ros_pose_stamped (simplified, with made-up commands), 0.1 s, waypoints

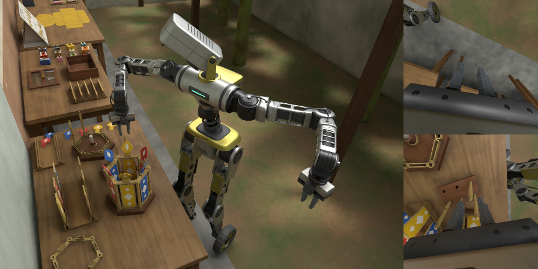R 310 -305 217, 0 0 -100, -89 45 0, 29. L 218 612 342, 0 0 -100, 26 97 0, 27. Base. Camera 1058 740 1233, -62 -46 -63, -63 77 5
right_pose: {position: {x: 0.3105, y: -0.3050, z: 0.2170}, orientation: {x: 0.525, y: -0.851, z: 0.000, w: 0.002}}
right_gripper: {position: 0.0290}
left_pose: {position: {x: 0.2185, y: 0.6117, z: 0.3423}, orientation: {x: 0.130, y: 0.992, z: -0.001, w: 0.001}}
left_gripper: {position: 0.0273}
base: {forward: 0.0000, left: 0.0000, turn_left: 0.000}

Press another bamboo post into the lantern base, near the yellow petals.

right_pose: {position: {x: 0.3112, y: -0.3058, z: 0.2060}, orientation: {x: 0.528, y: -0.849, z: 0.002, w: 0.001}}
left_pose: {position: {x: 0.2181, y: 0.6115, z: 0.3422}, orientation: {x: 0.129, y: 0.992, z: 0.000, w: 0.005}}
base: {forward: 0.0000, left: 0.0000, turn_left: 0.001}
